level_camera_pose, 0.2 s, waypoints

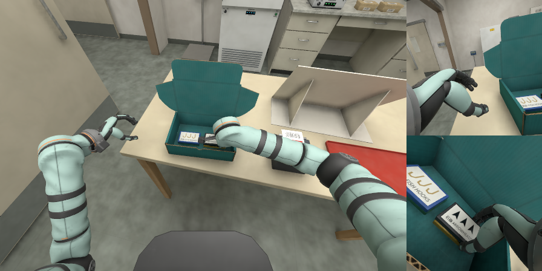R 71 521 362, 1 100 0, 13 0 99, 51, tips 12 7 105, 17 70 105, 3 71 105. L -234 410 325, 58 74 34, 21 27 -94, 44, tips 12 -11 104, 18 -68 105, 3 -68 105. Base. Head 0 45. Camera 1332, 0 81 59, 100 0 0
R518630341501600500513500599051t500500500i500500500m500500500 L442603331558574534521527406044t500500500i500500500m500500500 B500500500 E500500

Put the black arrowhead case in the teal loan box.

R518631341500600500513499599036t501516499i500489499m500495500
